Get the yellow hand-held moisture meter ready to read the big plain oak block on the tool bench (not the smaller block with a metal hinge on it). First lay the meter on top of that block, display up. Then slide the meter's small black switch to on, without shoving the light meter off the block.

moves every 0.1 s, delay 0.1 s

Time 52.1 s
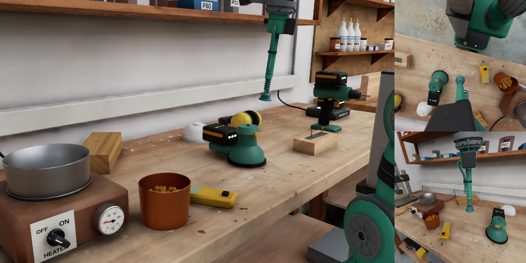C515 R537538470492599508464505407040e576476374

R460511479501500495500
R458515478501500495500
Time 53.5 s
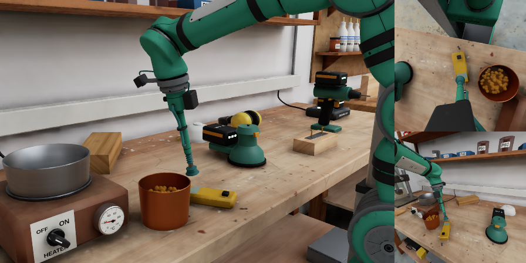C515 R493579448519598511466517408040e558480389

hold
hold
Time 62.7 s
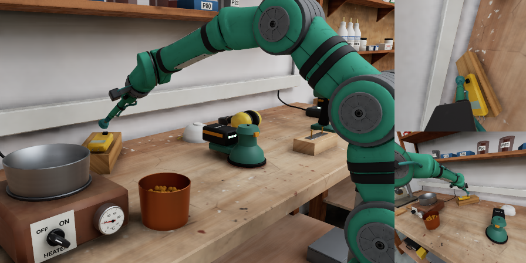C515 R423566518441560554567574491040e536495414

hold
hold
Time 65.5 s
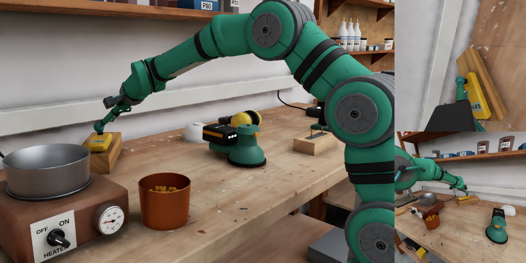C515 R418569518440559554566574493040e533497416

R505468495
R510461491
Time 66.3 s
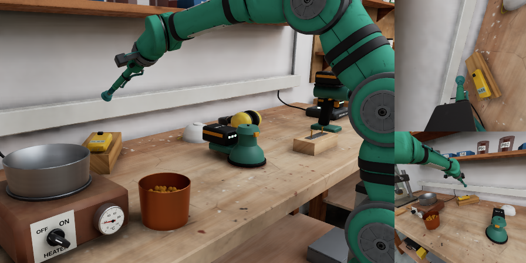C515 R430541508439558554566575493040e547486403

R503496497
hold
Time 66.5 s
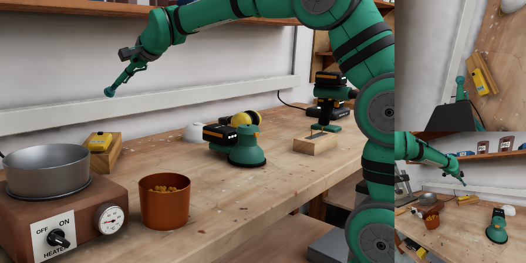C515 R432539506439558554566575493040e549484401

hold
hold
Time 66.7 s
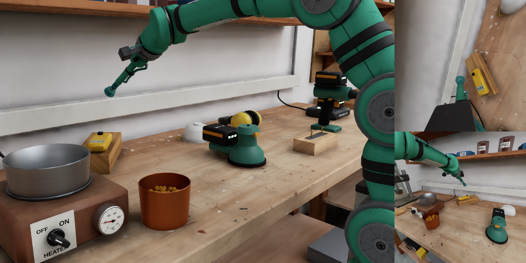C515 R432539506440559554566575493040e550484401

hold
hold
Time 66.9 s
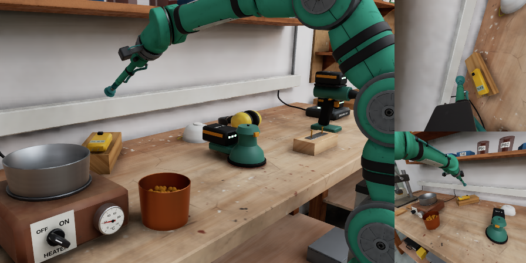C515 R432539506440559554566574493040e549484401

hold
hold
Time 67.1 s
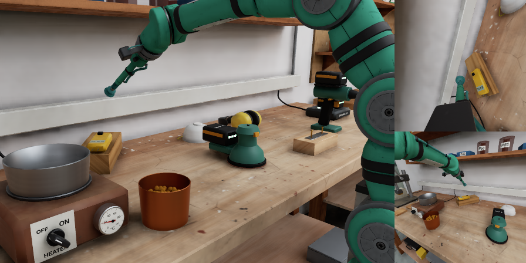C515 R432539506440559554566574493040e549484401

hold
hold
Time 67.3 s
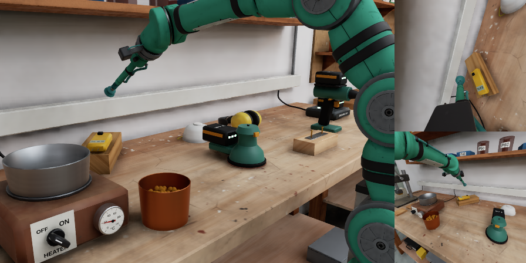C515 R432539506440559554566574493040e549484401

done
